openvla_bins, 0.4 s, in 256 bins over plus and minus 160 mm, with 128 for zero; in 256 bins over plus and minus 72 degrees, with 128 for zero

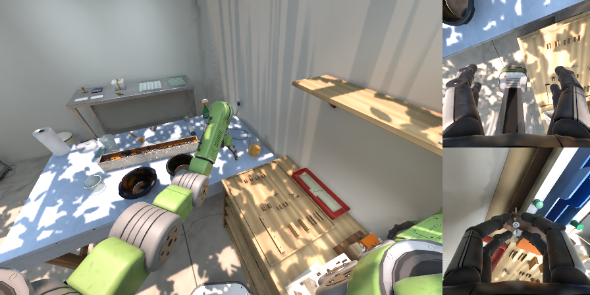R 709 387 595, 0 73 68, -62 54 -58, 16, tips 19 -16 146, 18 15 147, -18 17 146, -18 -15 147. L 1 44 754, 0 73 68, 100 -4 4, 126, tips 18 74 147, 18 -74 147, -18 -74 147, -18 74 147. Base. Camera 842, 0 -73 -69

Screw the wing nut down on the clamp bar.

128 128 128 128 128 128 9 128 131 128 128 126 128 128 125 128 128 130 128 128 128 128 128 128 128 255 128 128 128 128 128 128 128 128 128 128 128 128 128 128 128
